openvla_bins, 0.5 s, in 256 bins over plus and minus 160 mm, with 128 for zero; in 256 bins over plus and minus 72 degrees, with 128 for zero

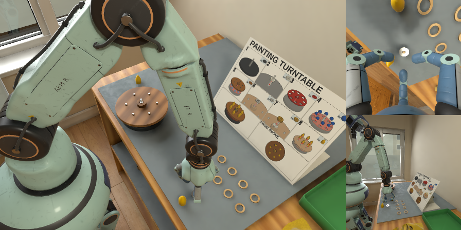R 69 213 838, 1 64 76, 84 41 -35, 38, tips 0 -29 134, 23 13 132, -22 13 132. Base. Camera 844, -1 -65 -76

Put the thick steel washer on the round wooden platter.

129 131 128 128 128 128 67 128 132 124 132 130 130 124 131 130 128 128 128
